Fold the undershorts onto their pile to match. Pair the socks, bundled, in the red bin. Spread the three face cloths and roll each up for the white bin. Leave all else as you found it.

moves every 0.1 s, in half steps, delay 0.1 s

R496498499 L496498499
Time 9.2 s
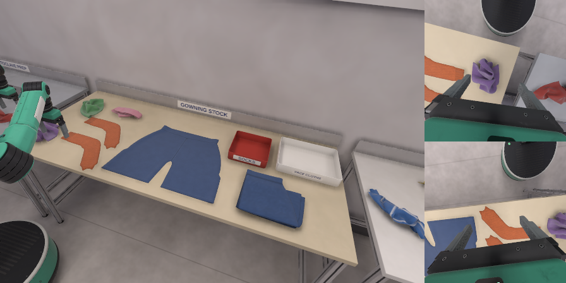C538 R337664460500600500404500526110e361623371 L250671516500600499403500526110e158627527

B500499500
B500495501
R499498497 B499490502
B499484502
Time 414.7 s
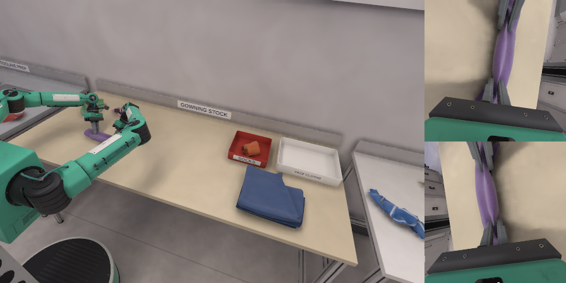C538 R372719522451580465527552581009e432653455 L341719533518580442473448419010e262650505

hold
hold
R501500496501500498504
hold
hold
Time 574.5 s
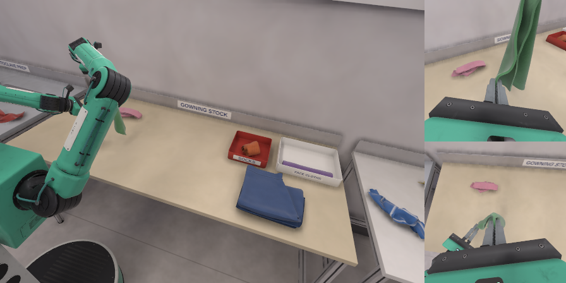C538 R381623518505587549600495498003e431578414 L358665521559550563563520425003e234631491

R517520500492468493500 L476486512492520523500e480458478
R517520500492468493500 L477486515494520523500e485466482
R515520501493466491500 L477486515494520523500
R513522500493466491500 L478486513494520523500
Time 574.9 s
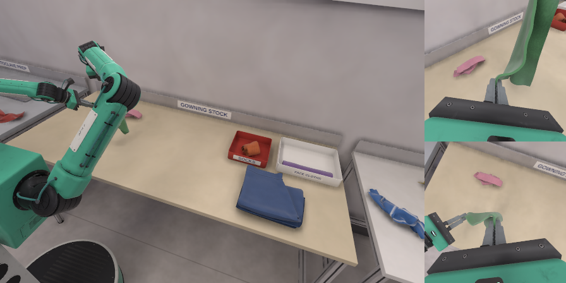C538 R385628519499590544597490522003e437584417 L353663525558563552547525416003e229623486

R513522500492468493500 L478488513494522523500
R512522502492468493500 L477488515492522523500
R509524503492468493500 L479488516492520523500
R509524503492468493500 L479488516494520523500
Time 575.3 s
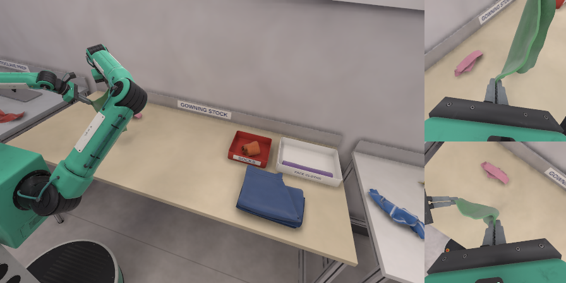C538 R387634520494593536587487548003e442590422 L347660529553576538528526408003e228620485

R509524503492468493500 L482490515494522523490
R507524505495468492500e501520522 L482490515494522523500
R507524505493468491500e498520523 L481490516494520523500
R507526505492468493500e497524526 L481488516494520523500
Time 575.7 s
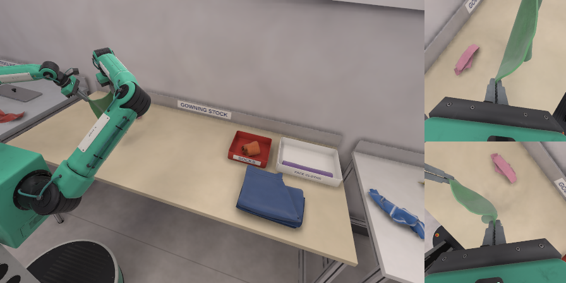C538 R389639521492595531574485566003e443594425 L344658533546585527511525404003e231619486

R508526507492468493500 L481488516494520523500
R510528508492468493500 L482490519494520523500
R508526507493468491500 L482490519492520523500
R508528507493468491500 L482490519492520521500
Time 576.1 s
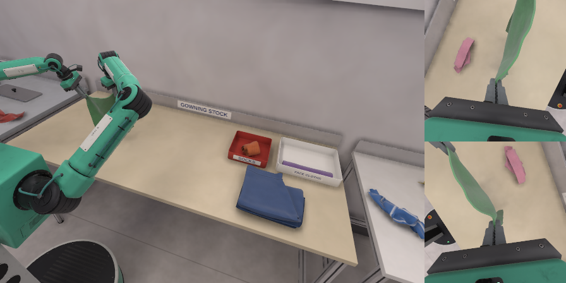C538 R391645523491597522556487582003e443599429 L340656537534592517493520402002e237618488

R507528509492468493500 L482490519494522521500
R505530508492468493500 L482490519494522523500
R505528510494470493500 L485490518494518521500
R502516505496480494500 L492492510497512514500
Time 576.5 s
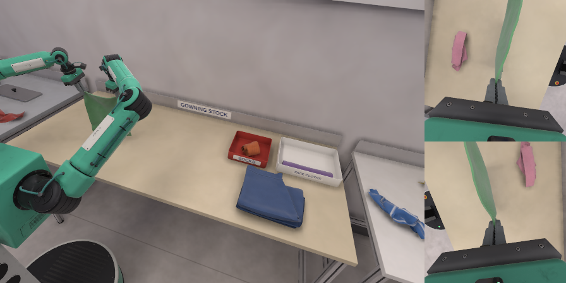C538 R392652525493599514534489593003e441604435 L336654542521598507475512404002e245616490

L497496501
R500496496
hold
hold
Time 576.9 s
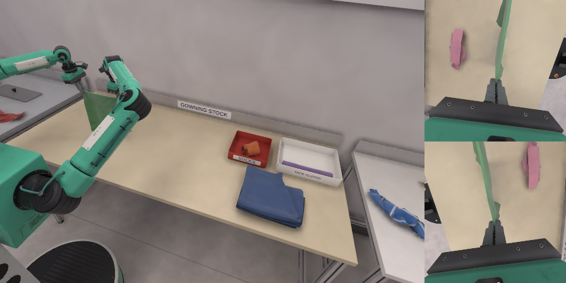C538 R392653526494599513528490595003e440605436 L335654543517598506471511405002e248615490

hold
hold
hold
hold
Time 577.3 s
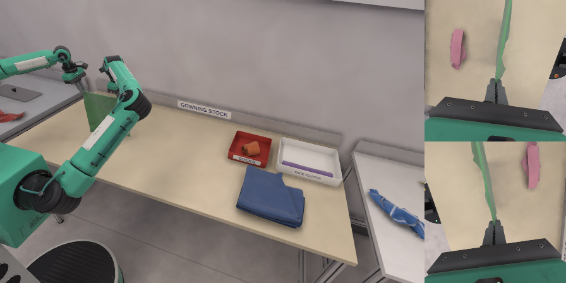C538 R393653526494599513529490595003e440605437 L335654543517598506471510405002e248615490

hold
hold
hold
hold
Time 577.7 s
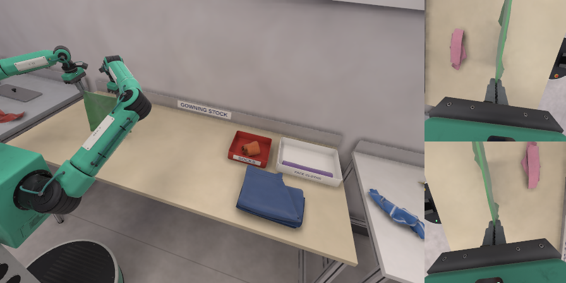C538 R392653526494599513529490595003e440605436 L335654543517598506471511405002e248615490

hold
hold
hold
hold
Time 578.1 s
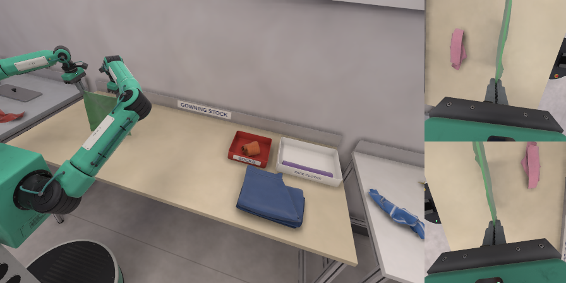C538 R392653526494599513529490595003e440605436 L335654543517598506471511405002e248615490

hold
hold
hold
hold
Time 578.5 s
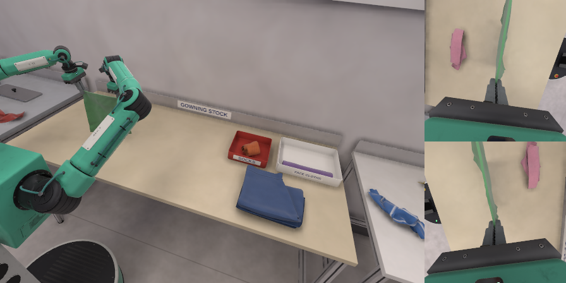C538 R392653526494599513529490595003e440605436 L335654543517598506471511405002e248615490

hold
hold
hold
hold
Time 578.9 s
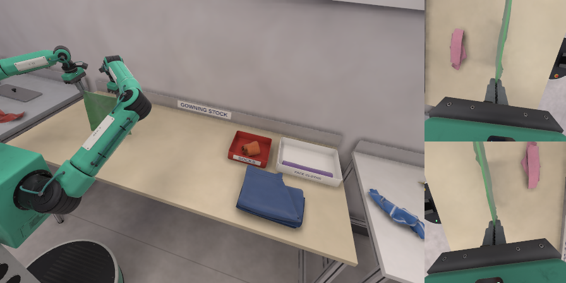C538 R392653526494599513529490595003e440605436 L335654543517598506471511405002e248615490

hold
hold
hold
hold
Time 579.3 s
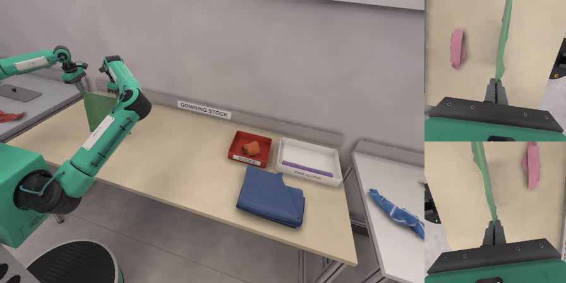C538 R392653526494599513529490595003e440605436 L335654543517598506471511405002e248615490

hold
hold
hold
hold
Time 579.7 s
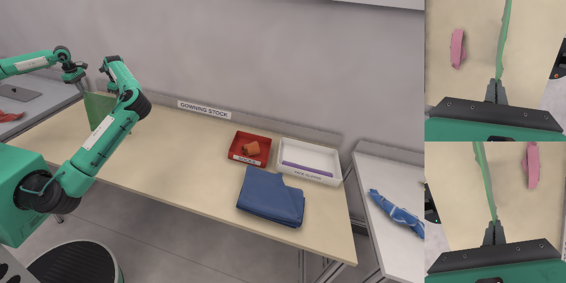C538 R392653526494599513529490595003e440605436 L335654543517598506471511405002e248615490

hold
R500514496501498503500 L499514497
R500528496 L500528496
R500534494501500503500 L500534496
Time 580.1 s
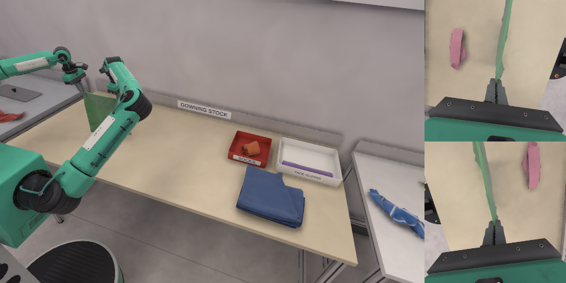C538 R392655526493599513528490595003e441606436 L335656543517598506471511405002e248616490

R499532491501500503500 L497532490e495508502
R495530483506500500500 L495530483504500500500
R492526476510500497500e517496483 L495526475510500497500
R489524466512498496500 L491524467512502496500
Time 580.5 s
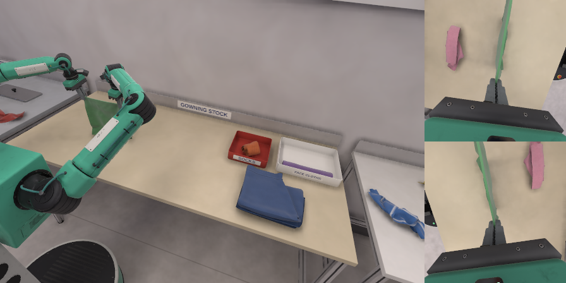C538 R392663524492598516529487595003e444608435 L335663541518598508471513405002e245617490

R489526460514498497500 L487524461514502497500
R489528460514500497500 L487528461514500497500
R491530460512500496500 L490530462512500496500
R489530462512500496500 L490532462512500496500
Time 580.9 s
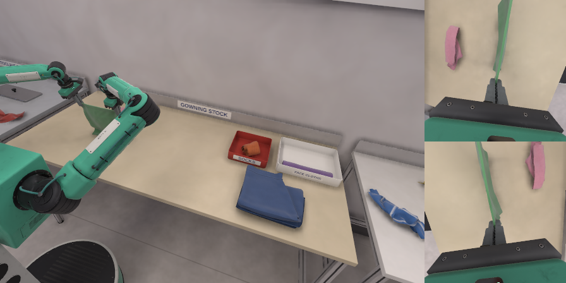C538 R389669516495597525528477593003e449606430 L332669533520596518472523407002e236619488

R489532462512500496500 L489532462512500496500
R489532460514500497500 L487532459515500495500
R489534460514500497500 L489534460514502497500
R489536460511500498500e506494489 L489536460512502496500
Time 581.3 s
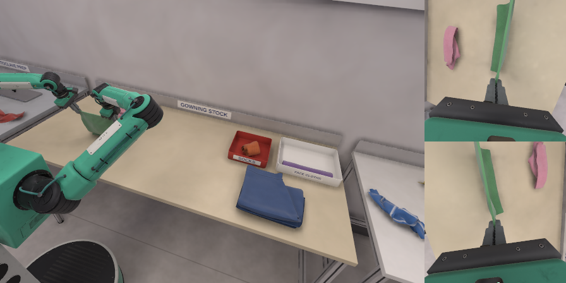C538 R387677507498593536527466590003e454605424 L330678524524593528472534410002e227622485

R489538460510500497500 L489538462510500497500
R489538460510500497500 L488538464510500497500
R489540460510500497500 L488540464510500497500e483510494
R489540462510500497500 L489540462510500497500
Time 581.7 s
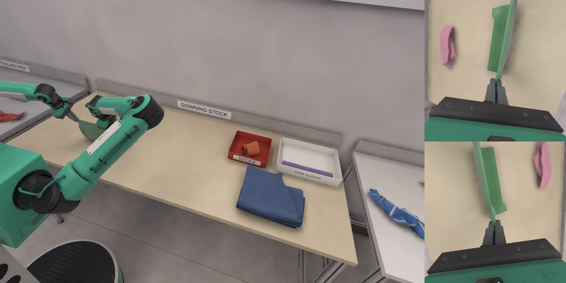C538 R385684500499591541526460588003e454604423 L328685517526591533473540412002e223624484

R489540462510500497500 L489540462510500497500
R490540462510500497500 L490540462510500497500
R490540464510500497500 L490540464510500497500
R490538464510500497500e493508514 L489538466510500497500
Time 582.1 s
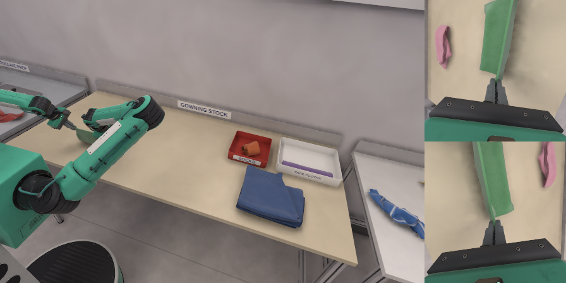C538 R382694492501587548525453584003e455606424 L325695509528587540474547416002e219628483

R492538465510500497500 L489538466510500497500
R491536467508500496500 L491536467510500497500
R491538467508500496500 L491538467510498497500
R493536467507500498500 L492536469508498496500e502518505
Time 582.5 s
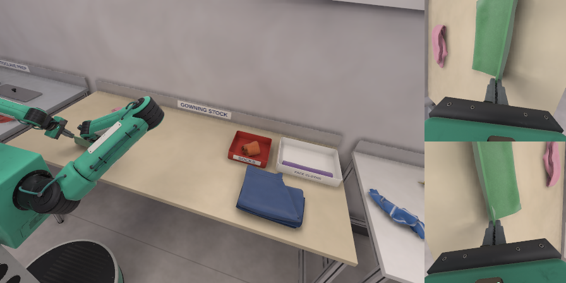C538 R380702486503585553524448582003e454608427 L323703503529584545475552419002e217632483

R492536469509500499500 L491536471507500498500e498520506
R491532471510500497500 L491532471509500499500e502526507
R491532471508500496500 L491530471510500497500e500530506
R495528475507500498500 L492528476
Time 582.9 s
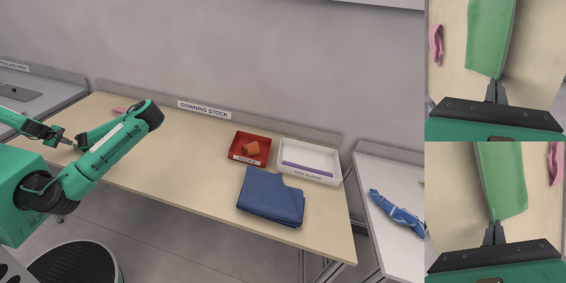C538 R378709479504581558523443579003e453614431 L321710496531581550476557422002e217637484

R494526476507500498500 L494526476505500498500
R496524477505500498500e485522522 L496524477507500498500
R496524477505500498500 L495522479507500498500
R495520479505502498500 L494520481504500500500
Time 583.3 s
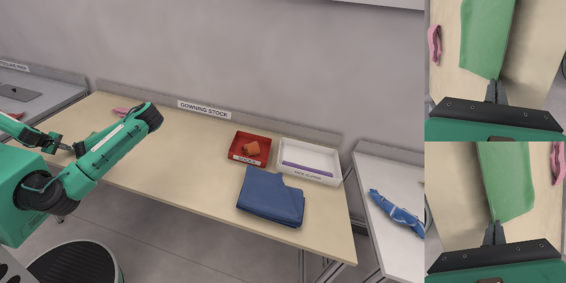C538 R377715475506579561522439576003e451619436 L320716492532578553477561424002e217643485

R496518482505502498500 L495518483504500500500
R498510489504500500500 L497510490504500500500
hold
hold
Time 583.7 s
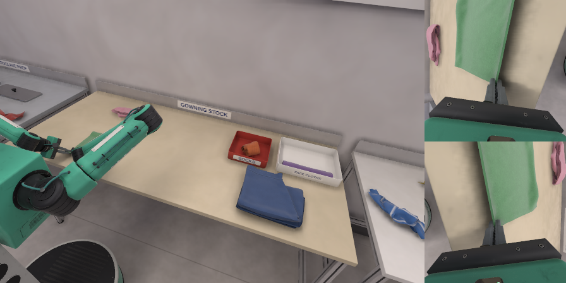C538 R376719472506577563522437574003e449624440 L319720489532577555477563426002e218647486

hold
hold
L501498498
R500498500
hold
R500498500
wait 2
R503496503500500500510 L501494503500500500510
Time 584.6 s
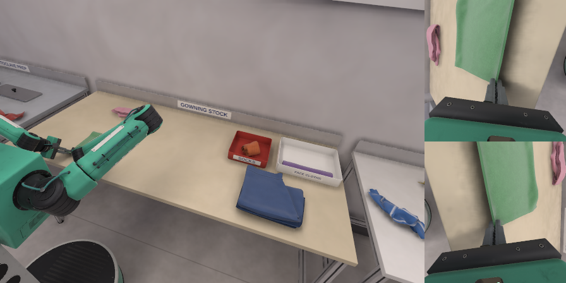C538 R376719472506577563522437574003e449624440 L319720489532577555477563426002e218647486

R504492508500500500519 L504492508500500500519
R502490505 L502490505
R501492498498500499500 L501492498
R497496484488500504500 L497494484489500502500
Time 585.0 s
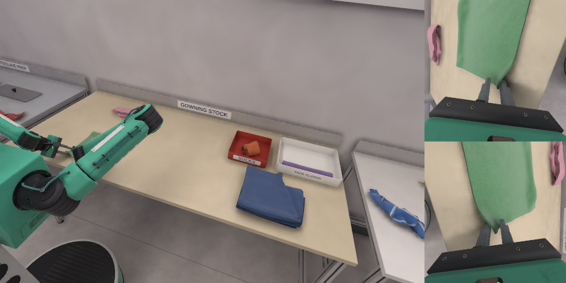C538 R377717474506577563522437574022e450623439 L319719490532577555477563426021e218646486

R492498469478500507500e506478485 L492498469476500506500e500472496
R489496460471500509500 L489498460471500509500
R486496457471500509503 L488496457471500510503
R490490464471500509500 L490490464471500510500
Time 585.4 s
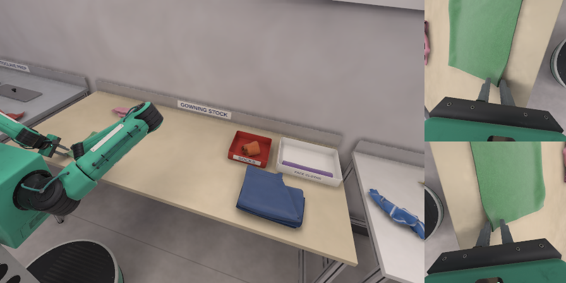C538 R375717468503585552525449582022e451619436 L318718485529585544475551418021e217642485

R495486475474500507505 L493486474473500509503
R495476483474500507500e510470474 L494478481474500507500
R496470488473498509504e510472472 L496470488474500507504
R502462507471500509500e515478471 L502462507471500509500
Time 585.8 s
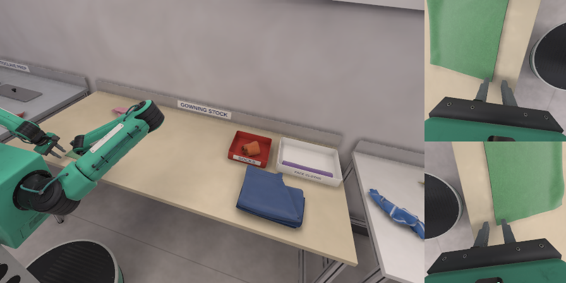C538 R374714463498594534527468591028e453614432 L316715480523594526473532409028e216637484

R508458524471500509500 L509458522471502510500
R507472522480500508500 L509472521480502508500
hold
hold
